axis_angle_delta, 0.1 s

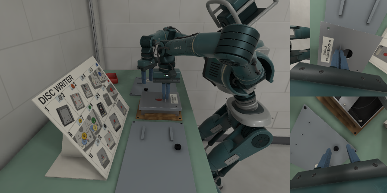R 459 -26 79, 0 0 -100, 57 82 0, 48. L 361 200 94, -1 -1 -100, 100 1 -1, 3. Base. Camera 385 914 448, 8 -89 -45, -100 -9 -1

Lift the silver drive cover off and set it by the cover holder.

right position: -2.0 4.5 0.3; rotation: 0.00 0.00 -1.00 15.0
left position: -0.1 5.2 -0.3; rotation: 1.00 0.00 0.00 0.3; gripper: 0.0
